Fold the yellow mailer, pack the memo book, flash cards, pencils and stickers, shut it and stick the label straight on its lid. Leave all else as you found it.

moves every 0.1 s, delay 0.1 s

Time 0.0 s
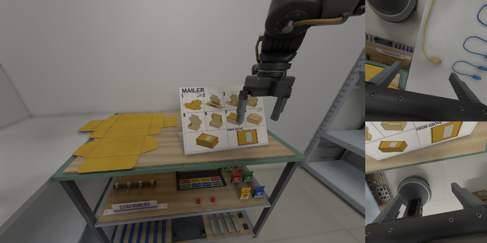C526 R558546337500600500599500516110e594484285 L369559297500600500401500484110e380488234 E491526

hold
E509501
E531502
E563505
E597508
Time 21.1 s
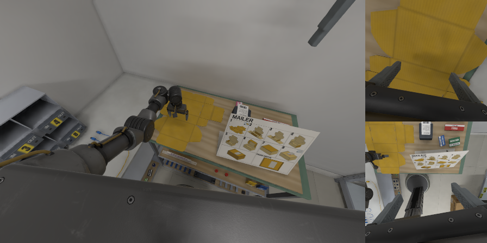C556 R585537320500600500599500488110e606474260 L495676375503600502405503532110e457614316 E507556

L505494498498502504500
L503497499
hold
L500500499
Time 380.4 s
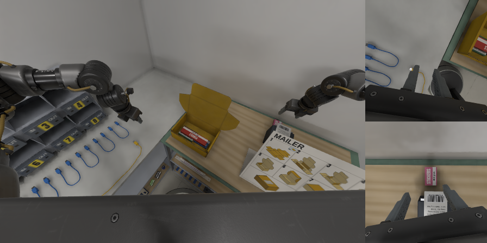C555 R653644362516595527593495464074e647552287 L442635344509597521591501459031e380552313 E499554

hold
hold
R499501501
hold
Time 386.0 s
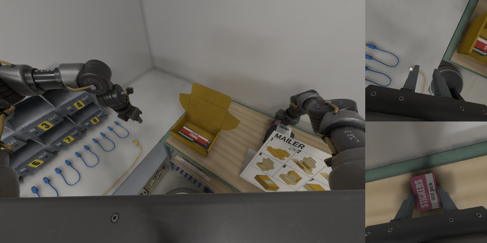C555 R662677368510598516583500444049e624580309 L442634344509597521591501459031e380552312 E499554

R501473503502500499500
R501473502502500499500
R501473502502499499500
R501473502502499498500
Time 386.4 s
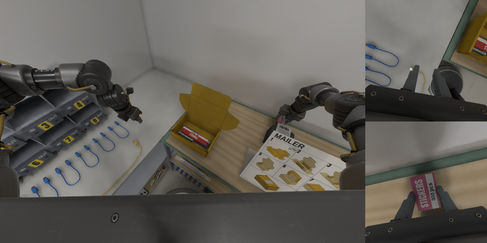C555 R663666370512598518583501444049e631570306 L442634344509597521591501459031e380552313 E499554

R501474501502499498500
R501474501502499498500
R501477500502499499500e511480491
R500485501502499499500
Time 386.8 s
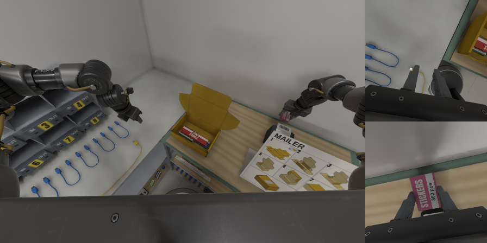C555 R663656370514597522584500445049e636563302 L442634344509597521591501459031e380552313 E499554

R500494500
R500499500
hold
hold
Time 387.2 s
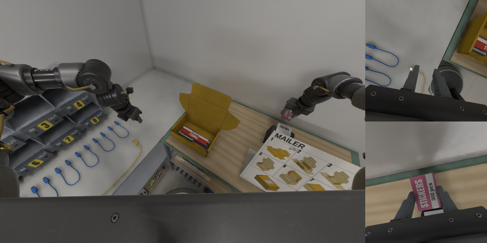C555 R663654370514596522584500446049e637561301 L442634344509597521591501459031e380552312 E499554

R491486493500494499500
R481471487501488497500
R475461482501485495500
R474462482501485496500
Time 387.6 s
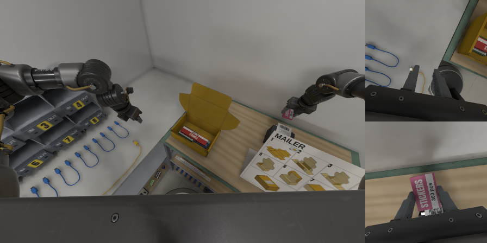C555 R658646366515596525590497456049e643554293 L442634344509597521591501459031e380552312 E499554

R466467483499483497500
R458475485498481498500
R452479485497479498500e505486490
R452480484497479498500
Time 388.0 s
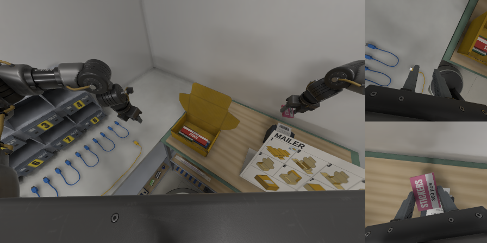C555 R643635360513595527598493479049e648548285 L442634344509597521591501459031e380552312 E499554

R451478484498479499500
R450479484498480499500
R450479485498480499500e497487502
R452480485497480499500
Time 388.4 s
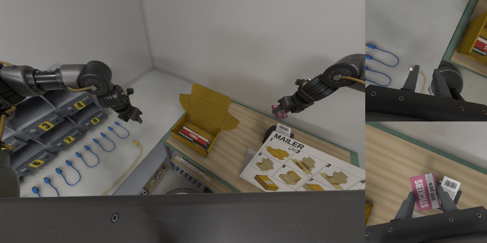C554 R624628354507596528599491506049e648544285 L442635344509597521591501459031e380552313 E499554

R457483486496481498500
R461487487495482498500
R464491487495483497500
R466492487495483498500
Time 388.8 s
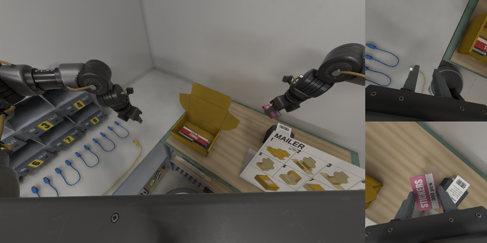C555 R609622348504597524594489531049e645540289 L442634344509597521591501459031e380552313 E499554

R465491487495483498500e486486517
R465491488495483498500
R464491488495483497500e480478519
R464491487495483497500
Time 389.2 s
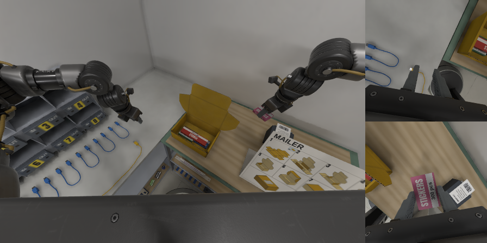C555 R595619343502598519584488552049e639534295 L442635344509597521591501459031e380552313 E499554

R465490486495483497500e477479518
R465491485495484498500
R460497484496486500500
R455503482496489502500
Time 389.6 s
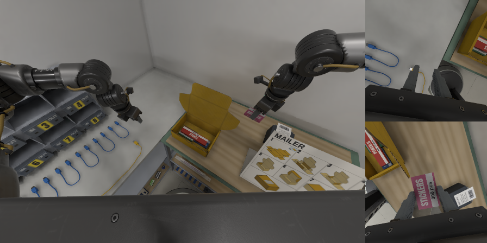C555 R581615338502599513571489570049e630527302 L442634344509597521591501459031e380552313 E499554

R451507480496490503500
R449507479496490503500e469496525
R448507478497490504500
R449507480497491504500
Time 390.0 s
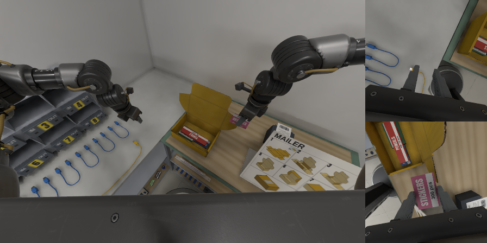C555 R564618331498600509562495578049e622527309 L442634344509597521591501459031e380552312 E499554

R452510490498494504500
R456514503500497503500
R459518512501499503500
R459518515501500504500
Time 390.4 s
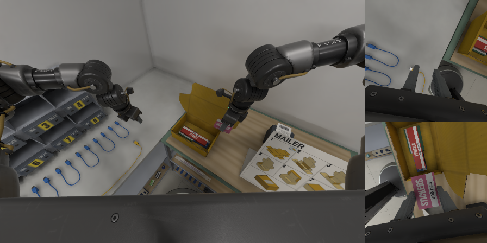C555 R544624329492599507557499582049e605530322 L442634344509597521591501459031e380552313 E499554

R458517515501500504500
R459517515502500504500
R459517514502499504500
R462518514
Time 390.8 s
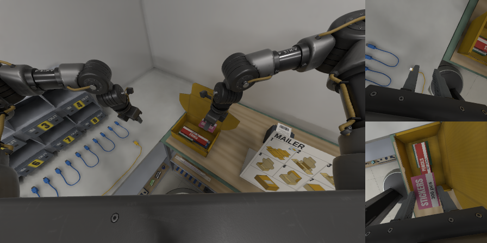C555 R528631335487599508556500583049e593538328 L442634344509597521591501459031e380552313 E499554

R472525514501500502500
R484534513
R492540512501500501500
R495537511
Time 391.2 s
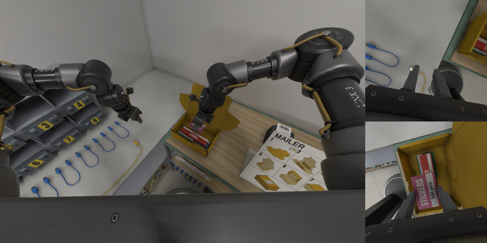C555 R520642340486599509556501583049e585548331 L442634344509597521591501459031e380552313 E499554

R497524507
R499510503
hold
hold
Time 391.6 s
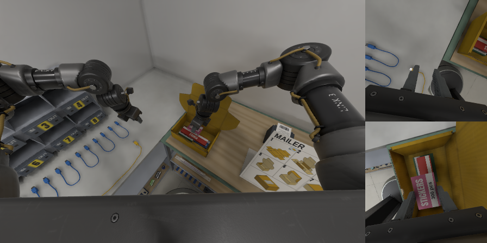C555 R519649342485598509556501583049e583553332 L442634344509597521591501459031e380552312 E499554

hold
hold
R501512500e498505501
R501523501
R501531501
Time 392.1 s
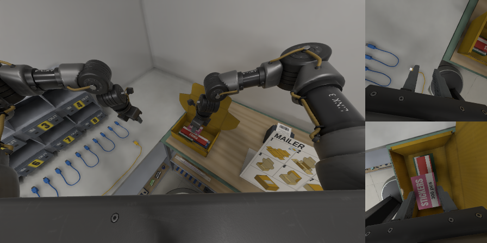C555 R519652342485598509556501583049e583556332 L442635344509597521591501459031e380552313 E499554

R502530502
R502526502
R502523502
R500520501
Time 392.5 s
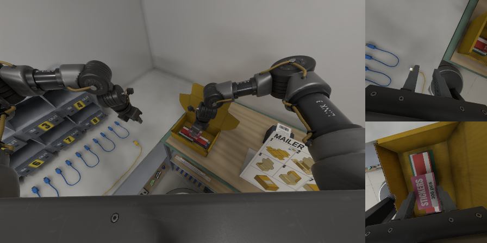C555 R519663342485599509556501583049e582564332 L442635344509597521591501459031e380552312 E499554

R500518500
R500512500
R500505500
hold
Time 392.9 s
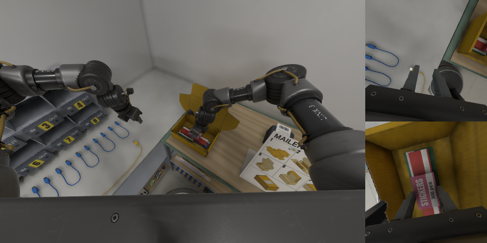C555 R519669343485598509556501583049e582568331 L442635344509597521591501459031e380552313 E499554

hold
hold
hold
R500499500
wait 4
R500502500
R500504500
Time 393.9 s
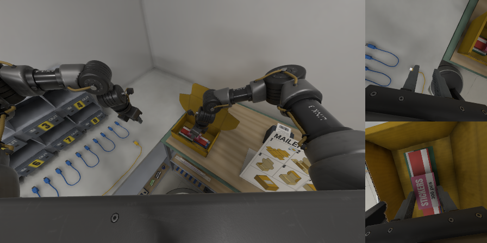C555 R519669343485598509556501583049e582568331 L442635344509597521591501459031e380552313 E499554

R501505500
R501504500
R500500500
hold
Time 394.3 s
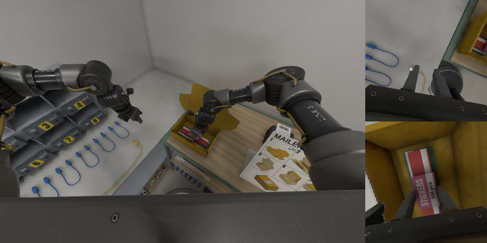C555 R519670343485598510556500583049e582569331 L442635344509597521591501459031e380552313 E499554

R500499500
hold
hold
hold
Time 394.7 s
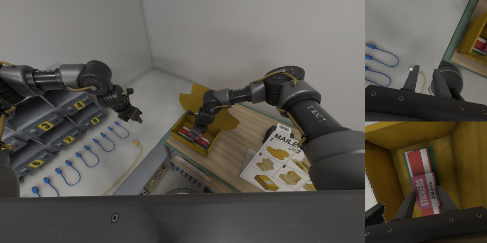C555 R519670343485598509556501583049e581569331 L442635344509597521591501459031e380552313 E499554

hold
R501501500
R500503500500501500500
R500504500
R500505500
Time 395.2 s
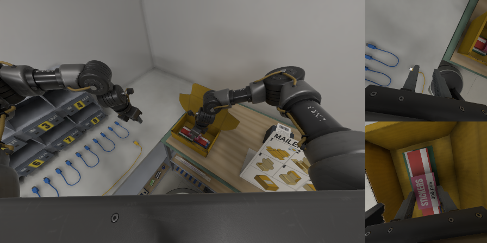C554 R519671343485598510557500582049e582569331 L442635344509597521591501459031e380552313 E499554

R500505500500500499500
R500500500500500500500
hold
hold
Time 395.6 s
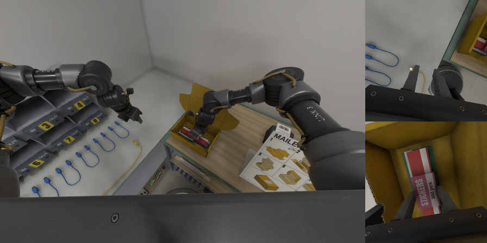C555 R520671343485598510557500582049e582570331 L442635344509597521591501459031e380552313 E499554

hold
hold
hold
R500500500500500500517
hold
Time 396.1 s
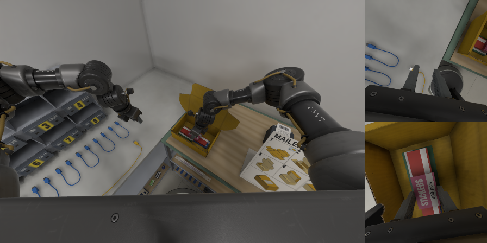C555 R519671343485598510557500582053e582570331 L442635344509597521591501459031e380552313 E499554

hold
hold
R500500500500500499500
hold
hold
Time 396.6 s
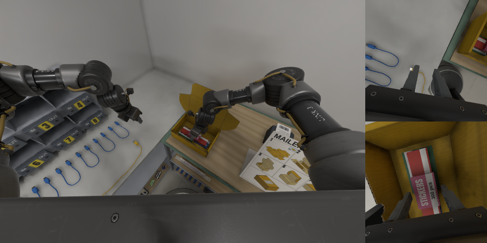C555 R519671343486598510557500582066e581570331 L442635344509597521591501459031e380552313 E499554

hold
R499486499
R499472498
R498463498
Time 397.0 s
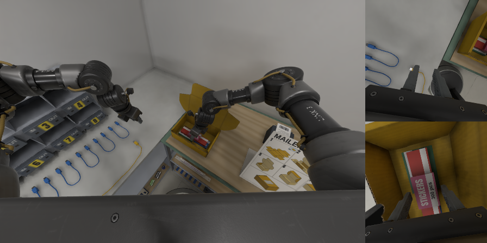C555 R519670343486599510557500582066e581569331 L442635344509597521591501459031e380552313 E499554

R498464498
R497464499e500471502
R497463498500499499497
R496460495500497498507
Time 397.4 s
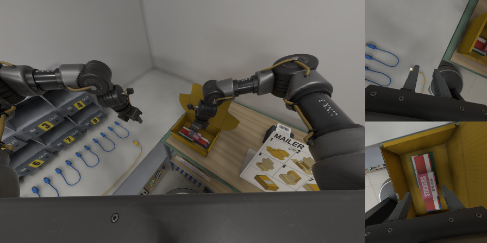C555 R518653342486598510557500582066e582555332 L442634344509597521591501459031e380552313 E499554

R494455492500495497504
R494453490500493497500
R494454490500492497490
R496465491501488496494
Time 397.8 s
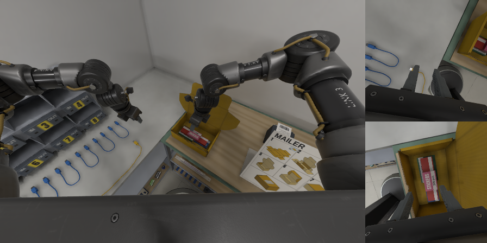C555 R516635339488599510550497586054e580541332 L442634344509597521591501459031e380552313 E499554

R498477493502483495495e490475498
R500485494504480495500
R500485496504479495488
R500486495504479495500
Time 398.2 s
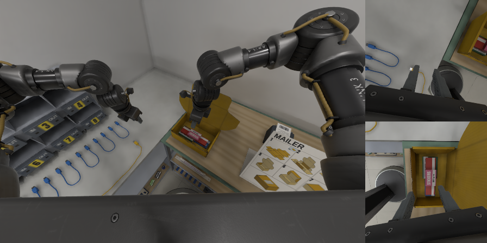C555 R516627336492599512530491595042e577534331 L442635344509597521591501459031e380552313 E499554

R499485495504479496494
R500486495504479496500
R501486496504480496500
R501490497504480496500
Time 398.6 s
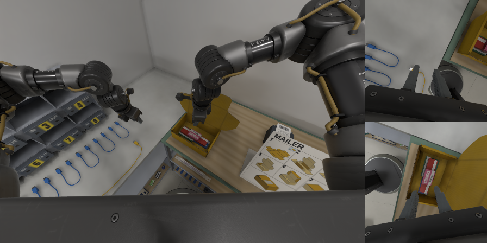C555 R516621335494599515501485599036e575528329 L442635344509597521591501459031e380552313 E499554

R501494499503479496500e498490497
R501497500503479496500
R501497500503479497500 L500499500500501500500
R501497500502479497500 L499498502501504500500e497493498
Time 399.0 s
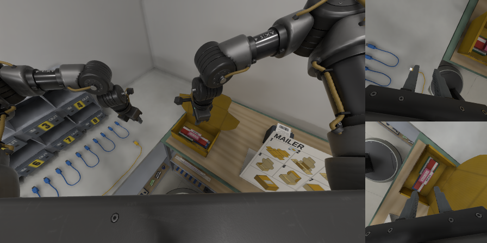C555 R516619334495598518473481594036e574525328 L442635344509597521591501459031e380552313 E499554

R502497500502479497500 L499496504501508499500e495488496
R502497500502479497500 L498494506501511499500
R502498499503479497500 L497495506501512499504
R502497500503479497500 L497494506502512499500
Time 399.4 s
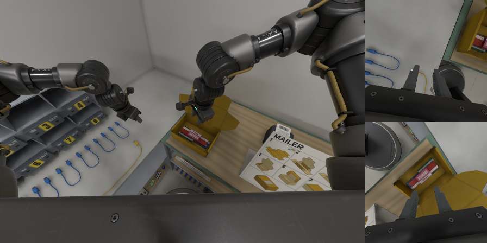C555 R517618335493598519446480582036e576524328 L441634346512597521586500449031e378549311 E499554

R502497500503480497500 L498495505502511499497
R501497500502480497500 L498494505502511499500
R501497500502479497500e503495497 L498495505501511499500
R501497500502479497500 L497495505501512499500
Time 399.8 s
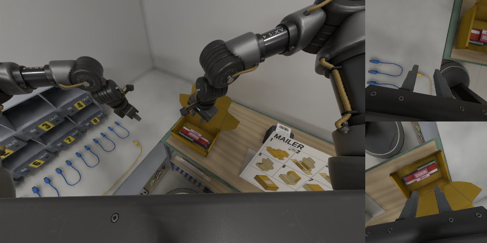C555 R518617335492598520425480563036e578523327 L440632348516596521577501437033e375549309 E499554

R501497500503479497500 L497495506501512499500
R501497500503479497500 L497494506502512499500
R502497500503479497500 L498494505502511499500
R502497500502479497500 L497494505502511499500
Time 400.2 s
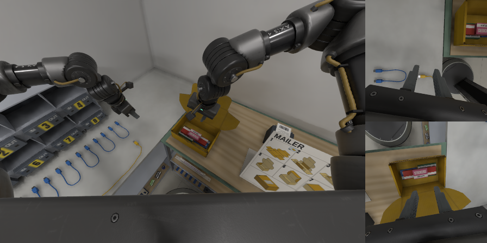C555 R518616335490597521409482538036e580522327 L439629350521596520566501425032e373548307 E499554

R501497500503479497500 L497494505501511499500
R501498501503480497500 L497494504501511499500
R501499502504480498500 L498495505501511499504
R502500503504480498500 L497495505502511500500e499494498
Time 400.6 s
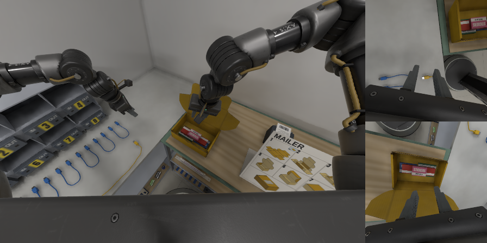C555 R518615335488597522402485511036e582522326 L438627352525595518554502416032e372547305 E499554

R502501503505481499500e509500498 L498495505502512500500
R503501503505481499500 L498494505502512499500
R502501503505480498500 L498494505501511499500
R502501502504480498500 L497495504501511499500
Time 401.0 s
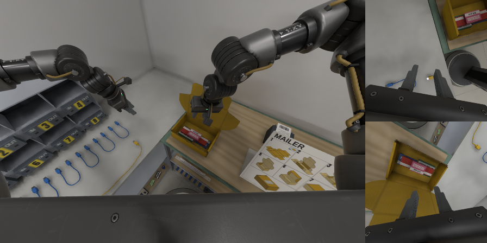C555 R519615337483596524402487484036e585522326 L437625354529594516540503408036e371545305 E499554

R502501503504480498500 L497495505501511499500
R502501503504480499500 L497496505501512499503
R502501503504481499500 L498495505501511499500
R502501502505480499500 L498494505502511499500
